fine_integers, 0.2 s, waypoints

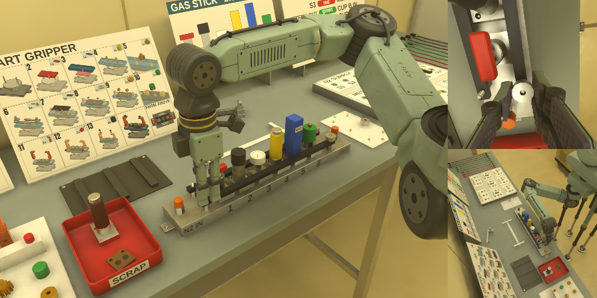R 570 187 75, -1 -1 -100, -99 16 1, 22. Base. Camera 96 460 526, 69 -47 -55, -58 -81 -4
56956,18714,7519,20321,-23845,-2,2212,0,0,0

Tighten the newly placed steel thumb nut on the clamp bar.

57010,18910,7618,13588,-28267,18,1245,-7,-6,1
